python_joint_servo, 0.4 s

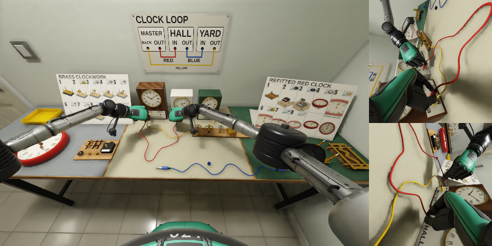R joints 67 9 -82 47 91 -29 -79, 648 49 869, 58 1 -81, -2 100 0, 0, tips 16 37 125, 17 52 126, 6 44 73, -10 40 65, -22 39 59. L joints 66 48 -80 69 119 -36 -109, 625 226 899, 60 -1 -80, 2 100 0, 2, tips 15 -34 124, 16 -58 125, 7 -45 64, -10 -43 57, -21 -41 52. Torso joints 330. Base. Head 0 42. Camera 103 0 1390, 71 0 -71, 0 -100 0
right.servo_j([1.162, 0.155, -1.425, 0.828, 1.584, -0.502, -1.384])
right.gripper.move(0.000)
right.move_thumb(0.016, 0.037, 0.125)
right.move_index(0.017, 0.052, 0.126)
right.move_middle(0.006, 0.044, 0.073)
right.move_ring(-0.010, 0.040, 0.065)
right.move_little(-0.022, 0.039, 0.059)
left.servo_j([1.147, 0.841, -1.393, 1.208, 2.080, -0.632, -1.899])
left.gripper.move(0.002)
left.move_thumb(0.015, -0.034, 0.124)
left.move_index(0.016, -0.058, 0.125)
left.move_middle(0.007, -0.045, 0.064)
left.move_ring(-0.010, -0.043, 0.057)
left.move_little(-0.021, -0.041, 0.052)
torso.move(0.330)
base.move(0.000, 0.000, 0.000)
head.move(0.000, 0.737)

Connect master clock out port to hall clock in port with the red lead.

right.servo_j([1.161, 0.025, -1.314, 0.570, 1.696, -0.559, -1.632])
right.gripper.move(0.001)
right.move_thumb(0.016, 0.052, 0.120)
right.move_index(0.019, 0.038, 0.121)
right.move_middle(0.006, 0.043, 0.068)
right.move_ring(-0.010, 0.040, 0.060)
right.move_little(-0.021, 0.040, 0.055)
left.servo_j([1.147, 0.835, -1.392, 1.199, 2.082, -0.635, -1.902])
left.gripper.move(0.000)
left.move_thumb(0.016, -0.041, 0.122)
left.move_index(0.017, -0.052, 0.123)
left.move_ring(-0.010, -0.043, 0.056)
left.move_little(-0.022, -0.042, 0.052)
